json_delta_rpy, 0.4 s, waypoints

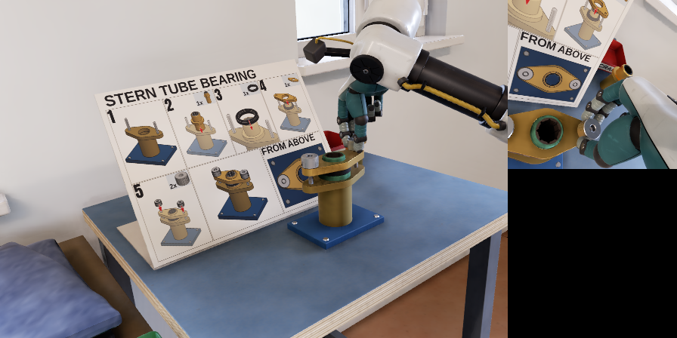R 377 -350 144, 0 0 -100, 47 -88 0, 19, tips 16 29 124, 24 63 125, 6 64 125, -10 40 62, -21 40 55. Base. Camera 246 401 383, 37 -86 -34, -93 -37 -9

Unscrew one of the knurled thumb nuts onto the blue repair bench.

{"arm": {"rotation": {"roll": 0.0, "pitch": 0.0, "yaw": 17.8}, "grip": 0.05, "thumb": {"thumb_x": 0.0, "thumb_y": 15.2, "thumb_z": -5.0}, "index": {"index_x": -1.4, "index_y": -8.0, "index_z": -2.5}, "middle": {"middle_x": -0.1, "middle_y": -6.0, "middle_z": -2.4}, "ring": {"ring_x": 0.1, "ring_y": 1.0, "ring_z": -4.0}, "little": {"little_x": 0.1, "little_y": 0.1, "little_z": -2.8}}, "base": {"forward": -0.1, "left": 0.1, "turn_left": 0.0}}
